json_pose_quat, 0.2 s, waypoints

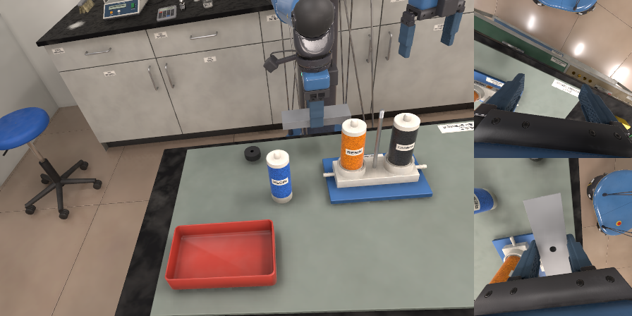R 553 -293 120, 0 0 -100, -96 28 0, 46. L 519 -12 196, 0 0 -100, 0 100 0, 94. Camera 1149 -540 594, -74 7 -67, 24 96 -17
{"right": {"position": [0.553, -0.293, 0.120], "rotation": [0.000, -0.600, 0.800, 0.001], "gripper": 0.046}, "left": {"position": [0.519, -0.012, 0.196], "rotation": [0.000, 0.000, -1.000, 0.000], "gripper": 0.094}}

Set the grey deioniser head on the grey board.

{"right": {"position": [0.545, -0.298, 0.091], "rotation": [0.001, -0.600, 0.800, -0.001], "gripper": 0.036}}
